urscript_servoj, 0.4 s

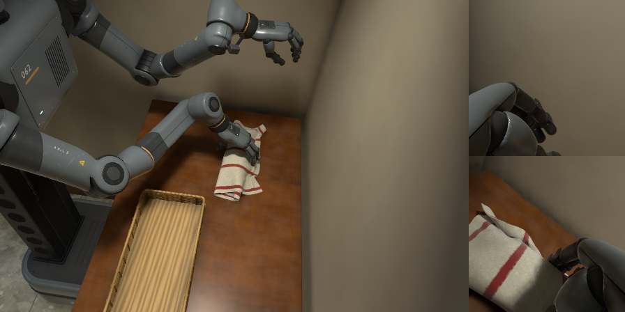R joints 49 3 -66 69 9 -76 78, 590 130 29, 0 0 -100, 100 -4 0, 96, tips 17 -13 122, 29 105 124, 6 107 124, -18 107 121. L joints 37 14 -9 104 -12 -78 26, 696 228 343, 48 15 -86, -85 -14 -50, 21, tips 16 -28 123, 25 -65 125, 6 -65 124, -14 -66 121. Torso joints 676. Base. Camera 609 -643 943, -2 64 -77, 99 12 8
servoj([0.8535, 0.0439, -1.1501, 1.2060, 0.1589, -1.3256, 1.3631]) # right
rq_move(0) # right
set_thumb([0.017, -0.013, 0.122]) # right
set_index([0.029, 0.105, 0.124]) # right
set_middle([0.006, 0.107, 0.124]) # right
set_ring([-0.018, 0.107, 0.121]) # right
servoj([0.6372, 0.2385, -0.1519, 1.8209, -0.2092, -1.3606, 0.4499]) # left
rq_move(200) # left
set_thumb([0.016, -0.028, 0.123]) # left
set_index([0.025, -0.065, 0.125]) # left
set_middle([0.006, -0.065, 0.124]) # left
set_ring([-0.014, -0.066, 0.121]) # left
set_torso([0.676])
set_base([0.000, 0.000, 0.0000])

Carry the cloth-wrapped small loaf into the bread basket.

servoj([0.8677, 0.0281, -1.1501, 1.1423, 0.1670, -1.2815, 1.3578]) # right
set_index([0.029, 0.106, 0.124]) # right
rq_move(199) # left
set_thumb([0.017, -0.028, 0.123]) # left
set_ring([-0.014, -0.065, 0.121]) # left
set_base([0.000, 0.000, -0.0001])
